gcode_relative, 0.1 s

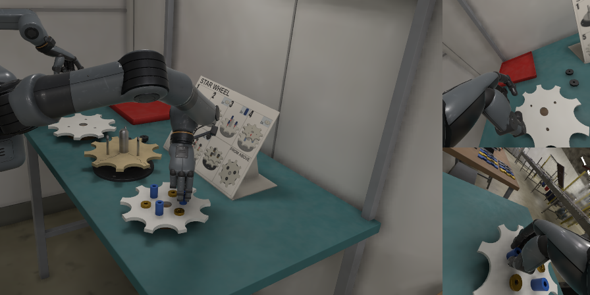R 456 -355 930, -1 -1 -100, -67 -75 1, 17, tips 17 30 124, 25 62 124, 6 64 124, -14 42 56. L 467 339 1068, 4 -13 -99, -97 -25 -1, 21, tips 17 -20 108, 26 -72 109, 6 -44 75, -13 -41 67. Base. Camera -220 -1127 1539, 66 63 -41, 72 -69 9

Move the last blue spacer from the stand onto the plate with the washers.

T1 G91 G1 X0.0 Y-0.1 Z8.8 A0.0 B0.0 C0.0 S27.9
T1 M100 (thumb) 0.0 -2.3 0.0
T1 M100 (index) 0.6 2.7 0.0
T1 M100 (middle) 0.0 1.8 0.0
T1 M100 (ring) -0.1 -0.7 3.3
T2 G91 G1 X0.0 Y0.0 Z0.0 A0.0 B0.0 C0.0 S21.2
